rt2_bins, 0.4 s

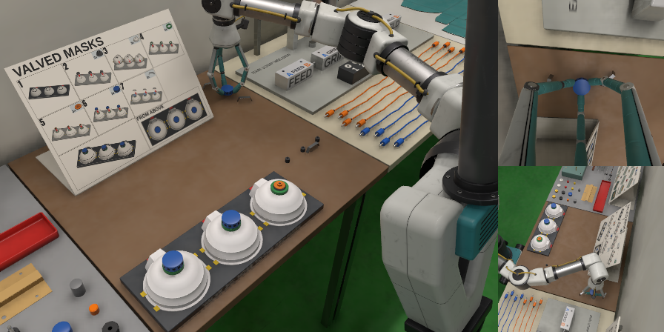R 818 -224 24, 0 0 -100, -90 43 0, 28, tips 0 -20 198, 19 11 199, -17 10 199. Base. Camera -16 516 719, 53 -53 -67, -71 -71 0

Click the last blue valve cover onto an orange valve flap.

0 77 156 147 128 127 122 235 128 127 129 128 128 128 128 128 128 128 128 128
